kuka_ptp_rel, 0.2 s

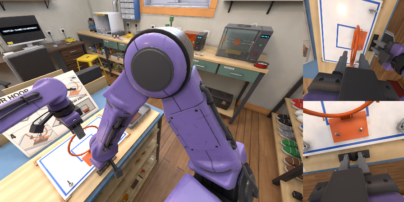R joints 151 -7 26 126 -48 -15 66, 429 -80 43, 28 6 -96, 21 -98 0, 27. L joints 114 0 70 63 -27 -103 12, 540 -50 181, -1 0 -100, -98 -21 1, 36. Torso joints 679. Base. Camera 112 -59 605, 55 -53 -64, -70 -72 0

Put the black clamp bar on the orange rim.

R: PTP_REL {A1 -0.24, A2 -0.80, A3 -0.16, A4 -0.06, A5 -0.10, A6 0.72, A7 0.20}
L: PTP_REL {A1 2.73, A2 0.80, A3 -0.03, A4 0.88, A5 2.88, A6 -1.75, A7 1.98}
